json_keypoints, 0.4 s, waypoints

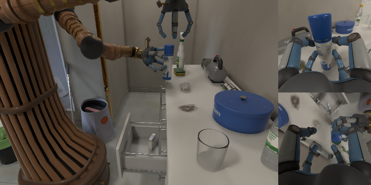R 752 114 765, 1 0 -100, 0 100 0, 80, tips 0 -49 179, 49 0 179, 0 50 179, -50 0 179. L 725 185 601, 88 -46 -13, -29 -74 61, 65, tips 0 43 176, 39 -15 175, 6 -42 176, -39 11 176. Camera 693 -839 869, -13 90 -42, 99 13 -4
{"right": {"points": [750.2, 114.2, 885.1, 751.9, 64.0, 765.2, 752.0, 163.9, 765.0], "thumb": [0.0, -49.5, 178.8], "index": [49.4, -0.2, 179.0], "middle": [-0.2, 50.1, 178.6], "ring": [-50.2, -0.1, 178.5]}, "left": {"points": [619.2, 240.1, 616.3, 712.3, 153.9, 627.0, 737.4, 216.3, 575.2], "thumb": [0.0, 42.5, 176.0], "index": [38.9, -15.1, 174.7], "middle": [5.9, -42.0, 176.1], "ring": [-39.1, 11.1, 175.5]}}

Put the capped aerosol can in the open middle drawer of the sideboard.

{"right": {"points": [734.5, -7.2, 890.7, 734.9, -57.4, 770.9, 734.9, 42.1, 770.5], "thumb": [0.0, -48.9, 178.9], "index": [49.4, -0.4, 178.9], "middle": [-0.3, 49.9, 178.7], "ring": [-50.6, -0.2, 178.4]}, "left": {"points": [565.9, 228.0, 600.5, 636.3, 126.8, 580.4, 670.1, 180.4, 550.6], "thumb": [0.0, 25.5, 168.5], "index": [14.7, -0.1, 163.7], "middle": [-2.0, -17.0, 165.1], "ring": [-15.1, -2.0, 164.5]}}
